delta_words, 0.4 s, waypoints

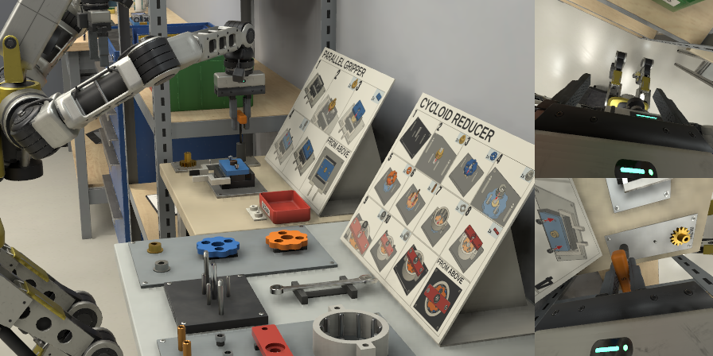R -67 489 2023, 0 100 1, -97 1 -25, 17. L -422 361 2205, 0 100 0, 38 0 -92, 110. Base. Camera 584, 0 29 96, 100 1 0

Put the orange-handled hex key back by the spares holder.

R down 1 tipaway 0 open 40 B500500500
